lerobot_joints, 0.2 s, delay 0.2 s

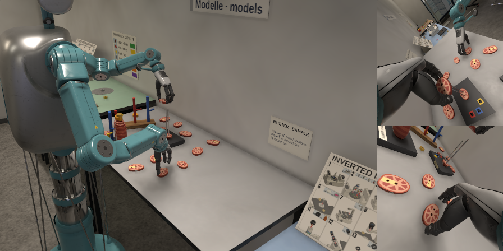R joints -2 42 -24 108 46 -49 -17, 357 -230 38, 0 0 -100, 73 68 0, 80, tips 15 -1 125, 22 94 126, 4 94 126. L joints 54 15 -43 80 67 -81 -38, 502 37 230, -1 0 -100, -17 98 0, 55, tips 15 -11 125, 21 -80 126, 5 -81 125. Torso joints 434. Base. Camera -146 -1298 750, 46 79 -41, 86 -51 0
{"right_j1.pos": -1.8, "right_j2.pos": 42.5, "right_j3.pos": -24.1, "right_j4.pos": 108.4, "right_j5.pos": 46.3, "right_j6.pos": -48.7, "right_j7.pos": -17.4, "right_grip.pos": 83, "right_thumb_x.pos": 15.1, "right_thumb_y.pos": -0.5, "right_thumb_z.pos": 124.5, "right_index_x.pos": 21.6, "right_index_y.pos": 94.1, "right_index_z.pos": 126.0, "right_middle_x.pos": 3.7, "right_middle_y.pos": 94.1, "right_middle_z.pos": 125.6, "left_j1.pos": 54.0, "left_j2.pos": 15.0, "left_j3.pos": -42.7, "left_j4.pos": 80.0, "left_j5.pos": 67.4, "left_j6.pos": -81.4, "left_j7.pos": -37.5, "left_grip.pos": 57, "left_thumb_x.pos": 15.3, "left_thumb_y.pos": -10.8, "left_thumb_z.pos": 124.5, "left_index_x.pos": 20.9, "left_index_y.pos": -79.9, "left_index_z.pos": 125.6, "left_middle_x.pos": 4.6, "left_middle_y.pos": -80.9, "left_middle_z.pos": 125.4, "t1.pos": 434.5, "forward.pos": 0.0, "left.pos": 0.0, "turn_left.pos": 0.0}

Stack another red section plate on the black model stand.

{"right_j1.pos": -1.8, "right_j2.pos": 42.5, "right_j3.pos": -24.1, "right_j4.pos": 108.3, "right_j5.pos": 46.4, "right_j6.pos": -48.6, "right_j7.pos": -17.5, "right_grip.pos": 83, "right_thumb_x.pos": 15.2, "right_thumb_y.pos": 0.1, "right_thumb_z.pos": 124.6, "right_index_x.pos": 21.6, "right_index_y.pos": 94.3, "right_index_z.pos": 126.0, "right_middle_x.pos": 3.7, "right_middle_y.pos": 93.7, "right_middle_z.pos": 125.6, "left_j1.pos": 55.3, "left_j2.pos": 10.4, "left_j3.pos": -44.6, "left_j4.pos": 71.6, "left_j5.pos": 67.9, "left_j6.pos": -79.5, "left_j7.pos": -44.7, "left_grip.pos": 42, "left_thumb_x.pos": 15.9, "left_thumb_y.pos": -20.2, "left_thumb_z.pos": 124.2, "left_index_x.pos": 20.7, "left_index_y.pos": -74.3, "left_index_z.pos": 125.2, "left_middle_x.pos": 4.1, "left_middle_y.pos": -77.6, "left_middle_z.pos": 124.4, "t1.pos": 434.5, "forward.pos": 0.0, "left.pos": 0.1, "turn_left.pos": 0.0}
